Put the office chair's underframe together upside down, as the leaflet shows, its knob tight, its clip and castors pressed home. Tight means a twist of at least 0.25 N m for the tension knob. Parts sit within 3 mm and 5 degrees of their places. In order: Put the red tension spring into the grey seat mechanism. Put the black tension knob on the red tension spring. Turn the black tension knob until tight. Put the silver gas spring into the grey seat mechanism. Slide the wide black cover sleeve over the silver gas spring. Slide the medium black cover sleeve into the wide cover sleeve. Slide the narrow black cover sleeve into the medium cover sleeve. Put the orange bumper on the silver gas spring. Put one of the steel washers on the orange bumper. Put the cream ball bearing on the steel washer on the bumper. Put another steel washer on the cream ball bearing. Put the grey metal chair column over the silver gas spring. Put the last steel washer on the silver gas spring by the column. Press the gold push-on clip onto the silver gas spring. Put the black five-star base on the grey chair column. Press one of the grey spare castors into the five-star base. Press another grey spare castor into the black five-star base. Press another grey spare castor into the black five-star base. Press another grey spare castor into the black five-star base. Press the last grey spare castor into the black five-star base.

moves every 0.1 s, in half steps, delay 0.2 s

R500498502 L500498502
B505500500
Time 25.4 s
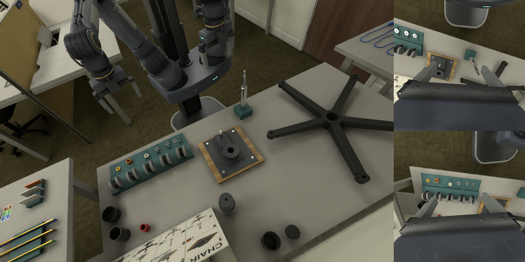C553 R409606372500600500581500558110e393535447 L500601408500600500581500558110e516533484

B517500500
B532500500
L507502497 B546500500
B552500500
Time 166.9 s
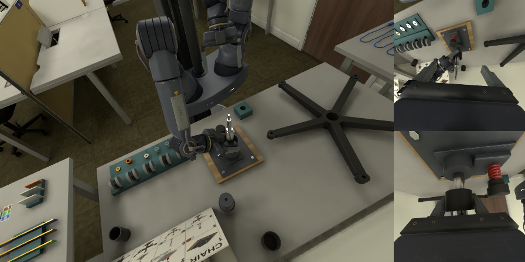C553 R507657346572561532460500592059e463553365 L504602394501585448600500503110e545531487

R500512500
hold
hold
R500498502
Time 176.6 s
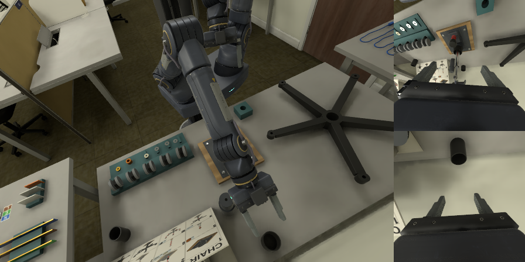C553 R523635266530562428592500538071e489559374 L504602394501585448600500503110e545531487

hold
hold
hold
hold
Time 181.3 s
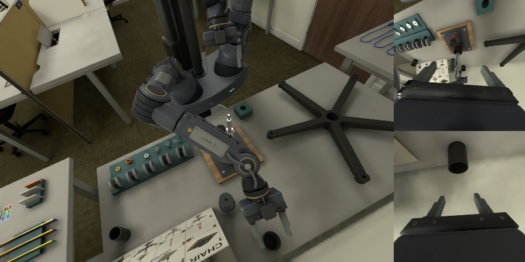C553 R525650261525561425595500532071e449584343 L504602394501585448600500503110e545532488

R500512502
hold
hold
hold
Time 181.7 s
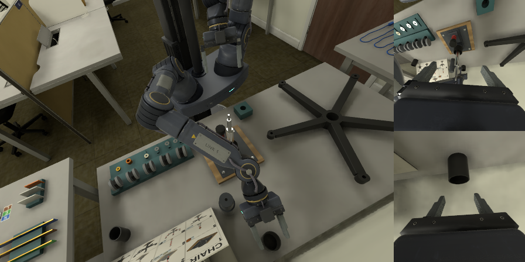C553 R526658261525561425595500532071e450588341 L504602394501585448600500503110e545531487

hold
hold
R500496502
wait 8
R500506500502500500503
R500516498
R502526498
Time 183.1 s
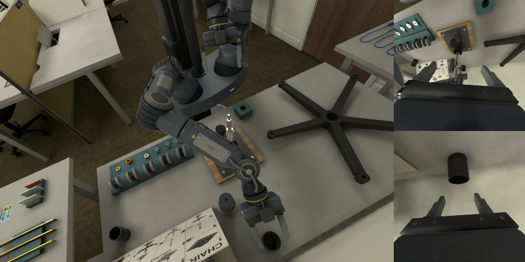C553 R526657261525561425595500532071e450588341 L504602394501585448600500503110e545531487

R504532501500500502497
R502536500
R500536500500500500497
R500534500
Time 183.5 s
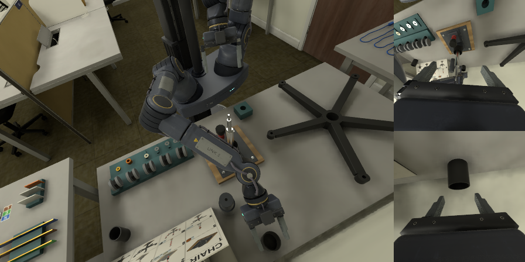C553 R526663260525562426595500532074e451591340 L504602394501585448600500503110e545531487

R502532498500500500497
R502524498
R502514500
R500504500
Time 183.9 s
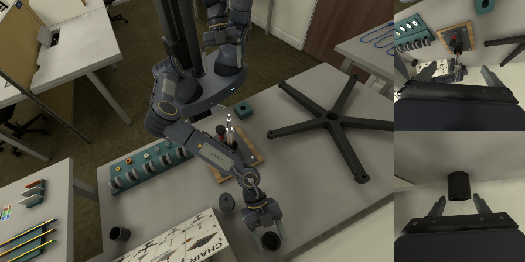C553 R527672259525562426595500532070e453598339 L504602394501585448600500503110e545531487

hold
hold
hold
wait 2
R500498502498500500497
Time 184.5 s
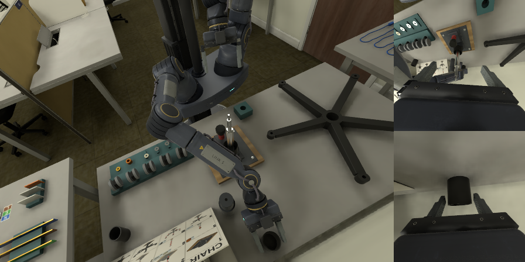C553 R527673259525562426595500532068e454598339 L504602394501585448600500503110e545531487

R500498502498500500496
R500498502500500500508
R500498502
R500498502500500500497
hold
